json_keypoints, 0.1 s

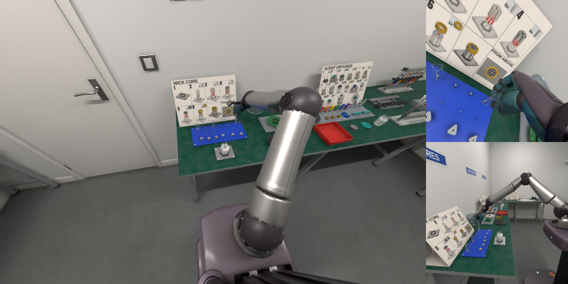R 709 -122 880, -1 0 -100, 100 0 -1, 9, tips 15 35 125, 24 59 126, 7 59 126, -10 41 61, -22 40 55. Base. Head -9 52. Camera 18 141 1517, 61 -9 -79, -15 -99 0
{"arm": {"points": [709.8, -122.2, 999.9, 694.2, -122.0, 880.0, 723.7, -122.0, 879.8], "thumb": [15.2, 34.6, 124.9], "index": [24.4, 59.2, 125.7], "middle": [6.5, 59.0, 126.1], "ring": [-9.6, 41.3, 60.7], "little": [-21.7, 40.1, 55.4]}, "base": [0.0, 0.0, 0.000], "head": [-0.150, 0.901]}

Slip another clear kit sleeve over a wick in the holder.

{"arm": {"points": [684.3, -112.1, 1023.1, 674.7, -113.4, 903.1, 694.1, -108.7, 903.2], "thumb": [16.1, 40.6, 123.0], "index": [23.1, 56.9, 124.9], "middle": [6.4, 56.2, 125.1], "ring": [-9.6, 41.3, 60.5], "little": [-21.5, 40.2, 55.5]}}
